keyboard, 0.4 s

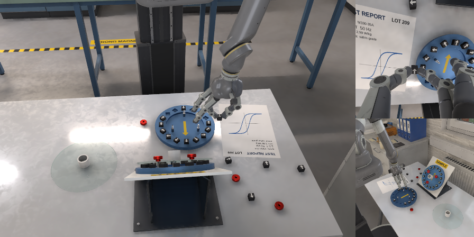R 166 773 847, -8 100 0, -99 -8 -8, 12, tips 0 -19 175, 30 96 176, 0 16 177, -30 95 176. Base. Camera 1600, 0 69 73, 100 -1 0

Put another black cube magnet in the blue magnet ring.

> a27 f1 w27 k1 e15 x12
